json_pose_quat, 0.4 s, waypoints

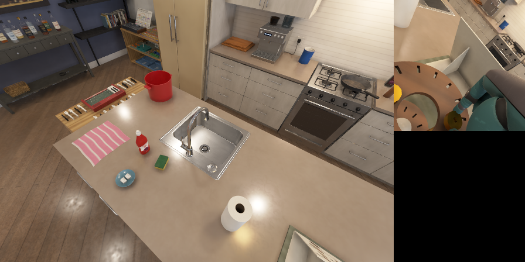R 604 229 1174, 0 -1 -100, 99 15 0, 4, tips 11 30 122, 18 64 123, 7 35 81, -9 30 74, -18 32 65. Base. Camera 673 801 1932, 61 22 -76, 36 -93 2
{"arm": {"position": [0.604, 0.229, 1.174], "rotation": [0.001, 0.653, 0.758, -0.003], "gripper": 0.004, "thumb": [0.011, 0.030, 0.122], "index": [0.018, 0.064, 0.123], "middle": [0.007, 0.035, 0.081], "ring": [-0.009, 0.030, 0.074], "little": [-0.018, 0.032, 0.065]}, "base": [0.000, 0.000, 0.000]}

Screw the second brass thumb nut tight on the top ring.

{"arm": {"position": [0.604, 0.229, 1.175], "rotation": [0.003, 0.653, 0.758, -0.003], "gripper": 0.012, "thumb": [0.014, 0.024, 0.122], "index": [0.016, 0.069, 0.123], "little": [-0.018, 0.032, 0.064]}, "base": [0.000, -0.001, 0.000]}
